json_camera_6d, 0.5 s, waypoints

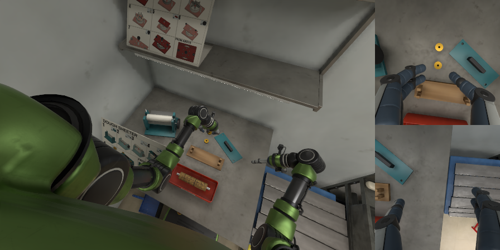R 427 214 818, 8 40 91, 96 21 -17, 126, tips 0 -75 146, 12 74 147, -12 74 147. L 130 38 952, 6 32 95, 92 35 -18, 45, tips 0 31 146, 12 -31 147, -12 -31 147. Base. Head 26 57. Camera 1834, 0 -54 -84
{"right": {"position": [0.427, 0.214, 0.818], "rotation": [0.266, -0.892, 0.366, 0.961, 0.215, -0.174], "gripper": 0.126, "thumb": [0.000, -0.075, 0.146], "index": [0.012, 0.074, 0.147], "middle": [-0.012, 0.074, 0.147]}, "left": {"position": [0.130, 0.038, 0.952], "rotation": [0.389, -0.881, 0.270, 0.919, 0.351, -0.177], "gripper": 0.045, "thumb": [0.000, 0.031, 0.146], "index": [0.012, -0.031, 0.147], "middle": [-0.012, -0.031, 0.147]}, "base": [0.000, 0.000, 0.000], "head": [0.451, 0.999]}

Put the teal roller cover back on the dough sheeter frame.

{"right": {"position": [0.427, 0.214, 0.818], "rotation": [0.266, -0.892, 0.366, 0.961, 0.215, -0.174], "gripper": 0.126, "thumb": [0.000, -0.075, 0.146], "index": [0.012, 0.074, 0.147], "middle": [-0.012, 0.074, 0.147]}, "left": {"position": [0.243, 0.091, 0.973], "rotation": [-0.139, -0.869, 0.475, 0.990, -0.134, 0.045], "gripper": 0.042, "thumb": [0.000, 0.030, 0.146], "index": [0.012, -0.028, 0.147], "middle": [-0.012, -0.029, 0.147]}, "base": [0.000, 0.000, 0.000], "head": [0.448, 0.999]}
